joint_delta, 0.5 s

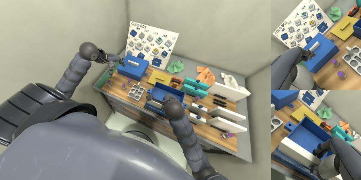R joints 10 11 -50 128 -11 -104 47, 373 -27 134, -5 1 -100, 100 1 -5, 13, tips 15 31 124, 24 59 125, 6 59 125, -10 42 56, -22 42 51. L joints -2 43 11 134 46 -90 13, 421 318 225, 0 0 -100, -98 17 0, 96, tips 15 12 123, 21 -106 124, 4 -106 125, -13 -107 122, -28 -104 102. Torso joints 810. Base. Camera 110 30 684, 44 23 -87, 45 -89 0

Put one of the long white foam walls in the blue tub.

R497501497496497505501487t500502500i500499500m500499499r500500500l500500500 L500500501500500500500500 B500500500
